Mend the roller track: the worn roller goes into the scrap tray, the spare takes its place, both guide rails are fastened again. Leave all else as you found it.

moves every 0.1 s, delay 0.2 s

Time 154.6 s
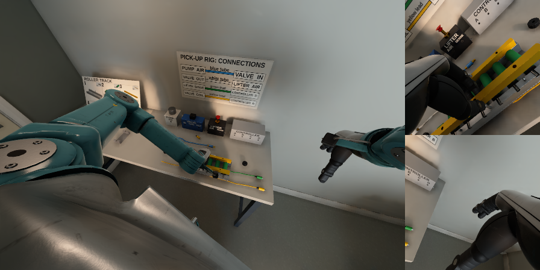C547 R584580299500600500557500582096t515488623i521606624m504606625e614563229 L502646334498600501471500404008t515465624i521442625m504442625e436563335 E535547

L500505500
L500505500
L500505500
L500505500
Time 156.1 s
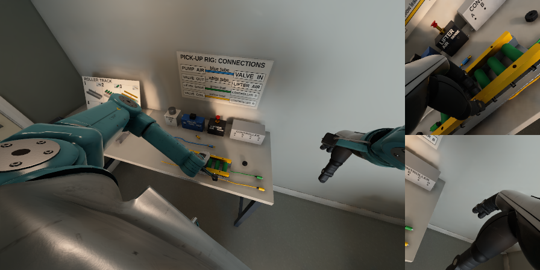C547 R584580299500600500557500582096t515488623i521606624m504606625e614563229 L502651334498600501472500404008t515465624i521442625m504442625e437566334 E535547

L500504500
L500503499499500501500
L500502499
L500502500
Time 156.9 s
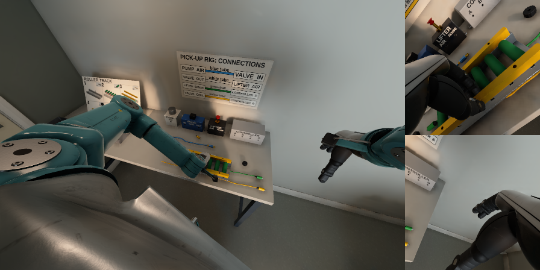C547 R584580299500600500557500582096t515488623i521606624m504606625e614563229 L502654334498600500472500404008t515465624i521443625m504442625e438568333 E535547

L500500500
hold
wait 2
Lt501487496i499508497m501504499
Lt500495499i500503499m500502500
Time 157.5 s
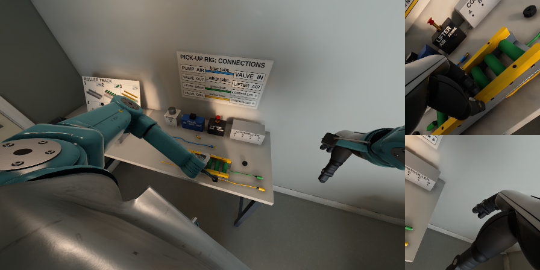C547 R584580299500600500557500582096t515488623i521606624m504606625e614563229 L502654334498600500472499404008t515465624i521443625m504442625e438568333 E535547

L500501500t500501500i500499500m499500500
Lt500501500m500499500
Lt500501500i500498500m500498500
Lt500502500i500497500m500497500
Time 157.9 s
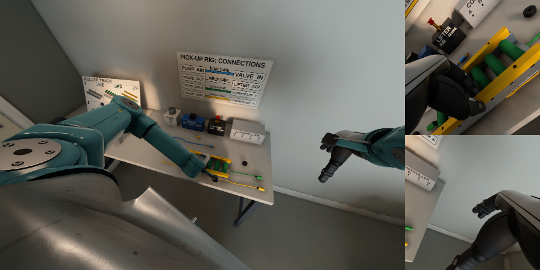C547 R584580299500600500557500582096t515488623i521606624m504606625e614563229 L502654334498600500472499404011t515467625i521442625m503441626e438568333 E535547

Lt500504499i500494500m500495499
Lt500506499i500491500m500493499
L500500500t500504500i500491501
Li500493500
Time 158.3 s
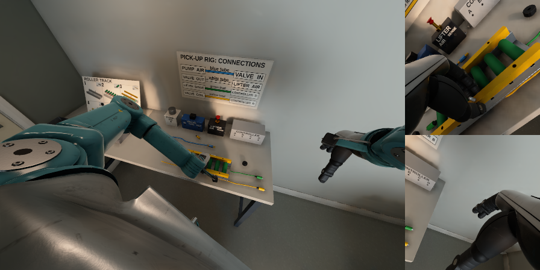C547 R584580299500600500557500582096t515488623i521606624m504606625e614563229 L502654334498600500472499404020t515471624i521437625m504436625e438568333 E535547

Li500495500
L504493501
L509485502i500501500
L513478503i500503500
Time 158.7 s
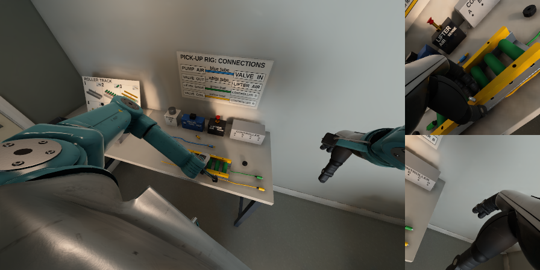C547 R584580299500600500557500582096t515488623i521606624m504606625e614563229 L503653334498600500472499404027t515473624i521429625m504433625e438567334 E535547

L514476503i500503500
L510483502
hold
hold
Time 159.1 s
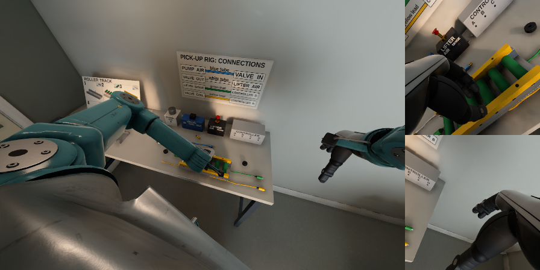C547 R584580299500600500557500582096t515488623i521606624m504606625e614563229 L508644335498600500472499404026t515473624i521432625m504433625e440564335 E535547

L500500500
hold
Lt500503501i500497502m500499501
Lt500513502i501485503m501491502
Lt500526501i502474501m501477502
Lt500532498i502472498m502468500
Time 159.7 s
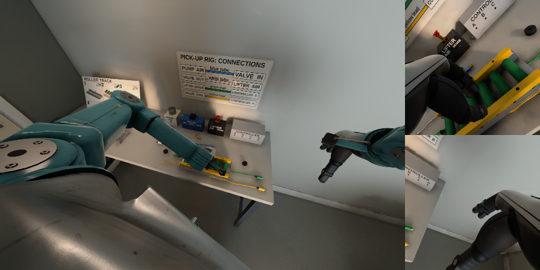C547 R584580299500600500557500582096t515488623i521606624m504606625e614563229 L508644335498600500472499404035t515478626i521427627m504430626e440564335 E535547

Lt500526496i502477496m502472498
hold
Lt501506499m501493499
hold
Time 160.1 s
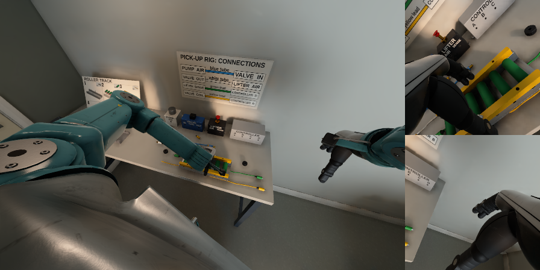C547 R584580299500600500557500582096t515488623i521606624m504606625e614563229 L508644335498600500472499404096t515510623i523396624m506396626e440564335 E535547

hold
L503493501t500495501i500503501m500501500
L508488502t500488502i500511502m500507500e506492504
L521490505500502500500t500485501i500516501m500512500
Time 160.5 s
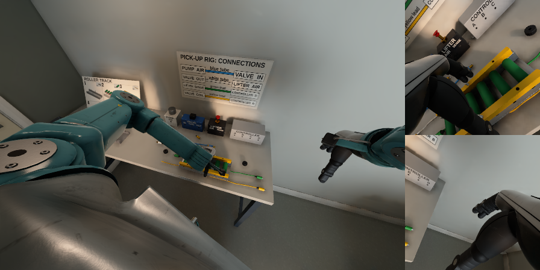C547 R584580299500600500557500582096t515488623i521606624m504606625e614563229 L508643336498600500472499404096t516511623i524395624m506394626e440564335 E535547

L534495508500505500500t500487500i500513500m500511500
L545498511500508500500t500490500i500510500m500511500
L552500512500511499500t499489500i500511500m500512500e537498501
L555500513500513499500t500486500i500512500m500512500e538497499
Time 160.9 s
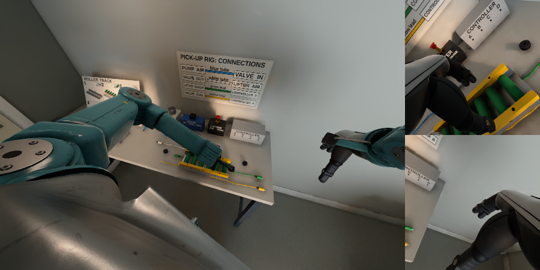C547 R584580299500600500557500582096t515488623i521606624m504606625e614563229 L524640339498600500463499407066t516493625i524414625m506410626e450562337 E535547

L555500513500514499500i500511500m500512500e539499496
L554501513500513499500t500498500i500505500m500511500e538500494
L551505512500512498500t500498500i500503500m500506500e537502491
L541514510500511498500t500500499m500501500
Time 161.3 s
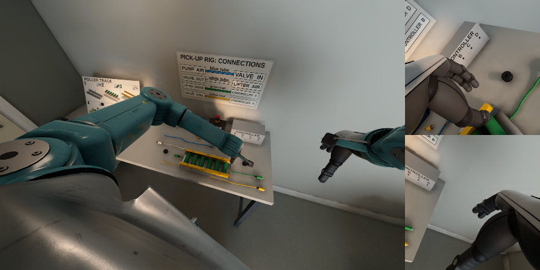C547 R584580299500600500557500582096t515488623i521606624m504606625e614563229 L545641344498600500448499415043t515482625i524426625m506423626e467562335 E535547

L529523507500509499500t500494499i500504499m500501499
L516528504500507499500t499500500i500501500m500501500
L507528502501505499500t500496500i500502500m500504499
L501524501501503499500t500500501i500499500m500501500
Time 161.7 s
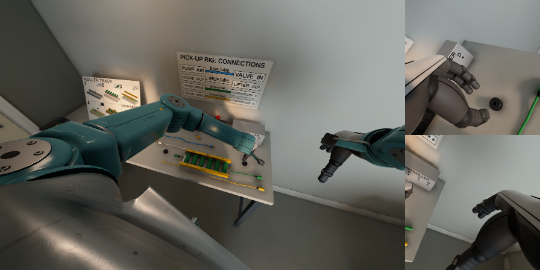C547 R584581299500600500557500582096t515488623i521606624m504606625e614563229 L559650348499600499436499423038t515480624i524428625m506426625e478566330 E535547

L500517500i500499500
L500509500t500501500
L500504500500500500500
hold
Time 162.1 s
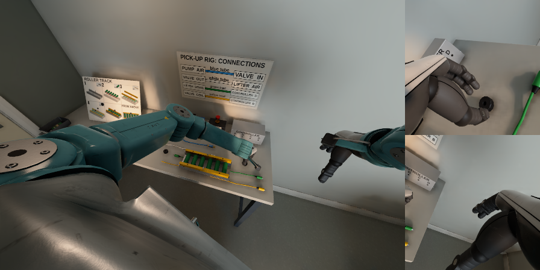C547 R584581299500600500557500582096t515488623i521606624m504606625e614563229 L560657348500600500434500424037t515479625i524427625m506427625e480571327 E535547

hold
L499507501
L499513501
L500514500
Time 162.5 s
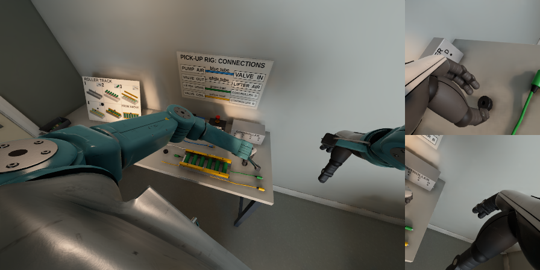C547 R584581299500600500557500582096t515488623i521606624m504606625e614563229 L559658348500600500435500424037t515479624i524427625m506427625e480572327 E535547

L500511500
L499506500
hold
L500501500
